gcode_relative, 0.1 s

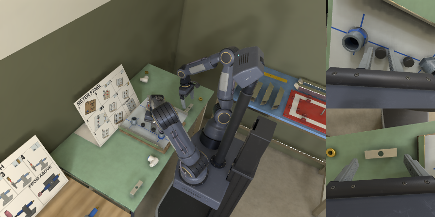R 303 -280 78, -31 2 -95, 5 100 0, 102. L 372 43 77, 0 0 -100, 96 29 0, 33. Base. Camera -79 997 1296, 28 -65 -70, -87 -48 10

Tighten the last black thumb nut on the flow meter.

T2 G91 G1 X0.4 Y0.3 Z-0.3 A0.0 B0.0 C12.4 S33.3
